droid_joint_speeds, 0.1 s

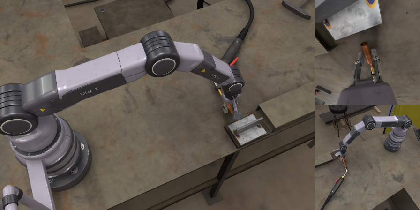R joints 7 74 63 5 33 -98, 600 -69 33, 18 2 -98, -98 6 -18, 20. Camera 185 -458 919, 18 49 -85, 91 -40 -4

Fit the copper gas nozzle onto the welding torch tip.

[-0.07, 0.01, -0.04, 0.02, 0.07, 0.07, 1.00]
